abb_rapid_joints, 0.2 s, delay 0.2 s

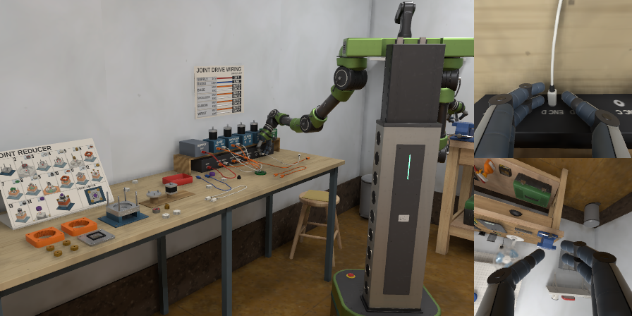R joints 23 3 138 -46 -80 -97, 494 -494 1092, 69 -41 -60, 33 91 -23, 24, tips 0 -21 145, 12 20 147, -12 20 146. L joints 31 41 54 -41 -95 -78, 588 622 854, 12 11 -99, -69 72 0, 26, tips 0 22 145, 12 -21 146, -12 -20 146. Torso joints 599. Base. Camera -1996 681 1443, 97 4 -24, 4 -100 0
T_ROB_R: MoveAbsJ [22.9,2.9,137.6,-45.7,-80.1,-97.5], vmax, fine, tool0;
T_ROB_R: g_MoveTo 24.4;
T_ROB_R: Set_thumb [0.0,-21.2,145.1];
T_ROB_R: Set_index [11.5,20.1,146.5];
T_ROB_R: Set_middle [-11.5,20.4,146.4];
T_ROB_L: MoveAbsJ [31.5,41.2,53.9,-41.1,-94.5,-77.9], vmax, fine, tool0;
T_ROB_L: g_MoveTo 25.5;
T_ROB_L: Set_thumb [0.0,22.1,145.1];
T_ROB_L: Set_index [11.5,-20.6,146.3];
T_ROB_L: Set_middle [-11.5,-20.5,146.4];
Set_torso [599.1];
Set_base [0.0,0.0,0.0];

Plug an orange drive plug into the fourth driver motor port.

T_ROB_R: MoveAbsJ [22.9,2.9,137.6,-45.6,-80.1,-97.5], vmax, fine, tool0;
T_ROB_R: g_MoveTo 24.8;
T_ROB_R: Set_index [11.5,20.7,146.6];
T_ROB_R: Set_middle [-11.5,20.1,146.6];
T_ROB_L: MoveAbsJ [30.1,32.1,76.5,-43.5,-99.3,-85.1], vmax, fine, tool0;
T_ROB_L: g_MoveTo 24.6;
T_ROB_L: Set_thumb [0.0,22.0,145.0];
T_ROB_L: Set_index [11.5,-20.9,146.3];
T_ROB_L: Set_middle [-11.5,-20.3,146.4];
